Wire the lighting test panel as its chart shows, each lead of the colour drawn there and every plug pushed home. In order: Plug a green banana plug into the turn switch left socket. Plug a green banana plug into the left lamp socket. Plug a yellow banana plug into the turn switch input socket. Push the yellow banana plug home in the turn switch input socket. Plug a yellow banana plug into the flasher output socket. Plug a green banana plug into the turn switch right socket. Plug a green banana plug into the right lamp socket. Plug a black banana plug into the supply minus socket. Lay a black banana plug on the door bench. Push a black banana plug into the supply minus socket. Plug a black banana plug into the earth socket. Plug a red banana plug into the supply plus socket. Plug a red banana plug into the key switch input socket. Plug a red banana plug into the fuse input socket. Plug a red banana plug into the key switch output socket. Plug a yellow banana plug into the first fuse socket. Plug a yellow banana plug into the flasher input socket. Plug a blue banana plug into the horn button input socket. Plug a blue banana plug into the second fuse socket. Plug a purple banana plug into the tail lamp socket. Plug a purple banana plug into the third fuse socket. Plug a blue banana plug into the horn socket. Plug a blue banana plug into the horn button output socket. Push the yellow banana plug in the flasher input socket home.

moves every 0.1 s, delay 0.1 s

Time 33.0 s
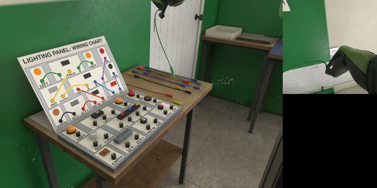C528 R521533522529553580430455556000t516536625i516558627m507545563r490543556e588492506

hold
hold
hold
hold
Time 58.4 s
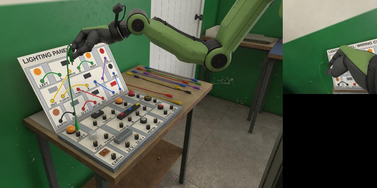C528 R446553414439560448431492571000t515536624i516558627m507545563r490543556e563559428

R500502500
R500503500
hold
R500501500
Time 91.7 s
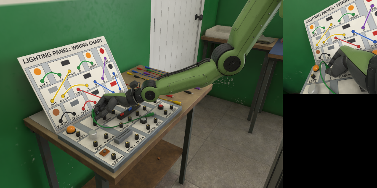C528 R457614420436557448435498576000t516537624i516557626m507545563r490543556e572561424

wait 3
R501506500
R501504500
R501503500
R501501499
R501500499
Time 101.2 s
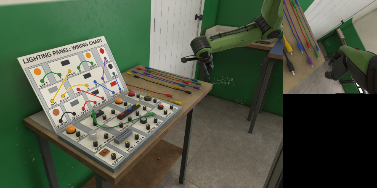C528 R580607498542591503519488597013t514527625i515567626m506544574r490541566e628543477

B500500544
R499499499 B500500553
B500500560
B500500567
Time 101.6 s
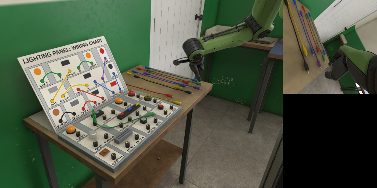C528 R566607493541591508507488599013t514527625i515567626m506544574r490541566e617543477

R499500500 B500500573
B500500577
B500500579
B500500580
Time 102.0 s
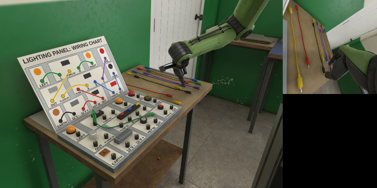C528 R543607479538591516486488598013t514527625i515567626m506544574r490541566e596543474

B500500580
B500500577
B500500572
B500500566
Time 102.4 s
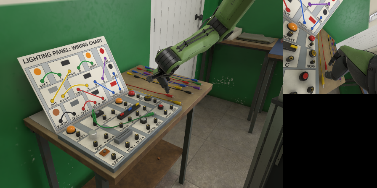C528 R522607459534591525464488592013t514527625i515567626m506544574r490541566e575544467

B500500560
R501500500 B500500552
B500500542
B500500532
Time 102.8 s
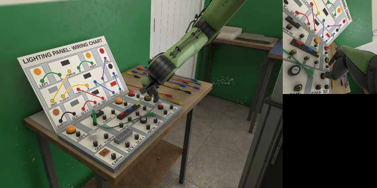C528 R510607440529591531447488584013t514527625i515567626m506544574r490541566e560543457

R501500501 B500500521
B500500510
hold
hold
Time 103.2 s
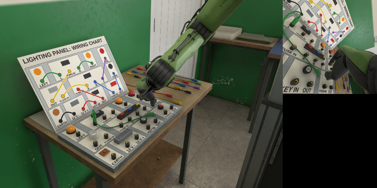C528 R506607433526591533442488580013t514527625i515567626m506544574r490541566e555543453

R500503501500501499500 B500500500
R501507501501502498500
R501513502502505495500
R500517504503506493500
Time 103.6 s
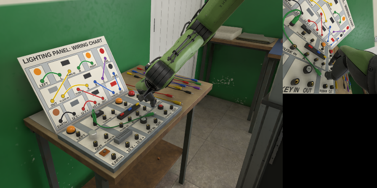C528 R506609433528590532443489581013t514527625i515567626m506544574r490541566e555544452

R500519504503507493500
R500519504503506493500
R500518502503505491500
R499515501502504490500
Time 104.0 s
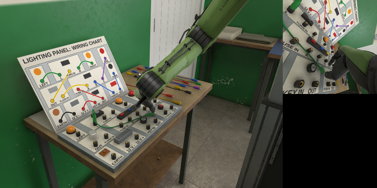C528 R507617435541585533450491586013t514527625i515567626m506544574r490541566e554550445

R499512500502503491500
R499509499501502493500
R499506499501502495500
R500504500500501497500
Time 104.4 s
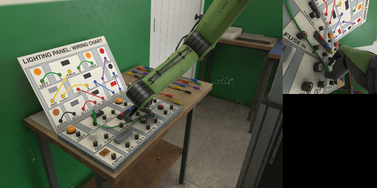C528 R507622435553578533453495588013t514527625i515567626m506544574r490541566e551553438

Rt502500500
R501501501500500500500t503500500
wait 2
R500501502t504499501
R500502503t503503501i500495500
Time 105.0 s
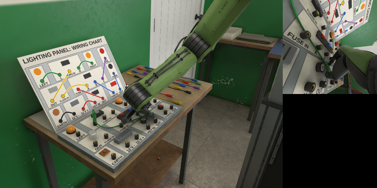C528 R507623435556576533454496589013t513528624i515567626m506544574r490541566e550554436

Rt502505500i500494500
Rt503506500
Rt503507500i501492500
Rt503506500i501492500
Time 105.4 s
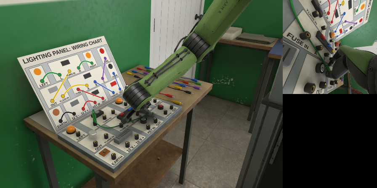C528 R507623435556576533454496589008t513530625i515564626m506544574r490541566e549554436

Rt502506499i501491499
Rt502506500i502489499
Rt502504500
Rt502511496i503484494m500500499r500500499
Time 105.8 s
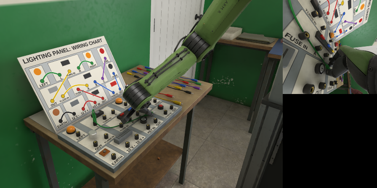C528 R507623436556576533454496589002t514535625i515560627m506544574r490541566e549553436

R501501500499499500500t504521491i505475489m500500497r500500497
R501500499499498500500t504528487i506468484
R500496499498496501500t504528487i506470485m500500497r500500497
R499492498498494501500t503521492i504477490m501500497r500500497
